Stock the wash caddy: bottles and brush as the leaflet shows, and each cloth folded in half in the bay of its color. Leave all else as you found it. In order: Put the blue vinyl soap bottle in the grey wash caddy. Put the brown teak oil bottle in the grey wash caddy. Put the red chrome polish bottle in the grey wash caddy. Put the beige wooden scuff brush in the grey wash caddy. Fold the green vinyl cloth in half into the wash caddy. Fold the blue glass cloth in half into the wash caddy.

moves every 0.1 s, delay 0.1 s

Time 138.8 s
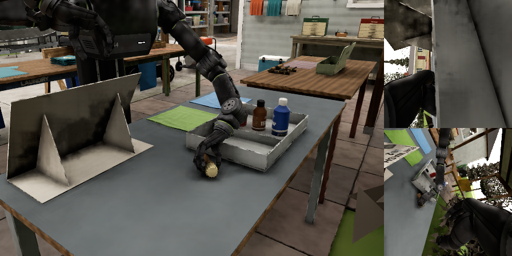C522 R449524422533588465582491557040t512513604i518566605m503566605r489566602l477568592e348500445 L518612446509578438599500514029t514480604i517440605m504436605r489438603l477439592e523551543

Li500505499m500505499l500503500
Lt499495499i500504499m500504499
Lt498497500i500502500m500501500r501501500
Lt498498500i500501500
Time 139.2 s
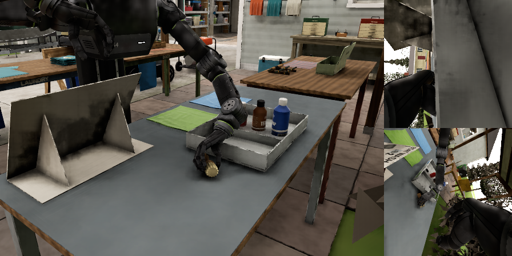C522 R449524422533588465582491557040t512513604i518566605m503566605r489566602l477568592e348500445 L518612446509578438599500514029t514480604i518441605m503437605r489438602l477441592e523551543

Li500500501
Lt499498499r500501500
Lt499493499i500503500m500502500r500502500
Lt500485496i500507498m500504499r500503499
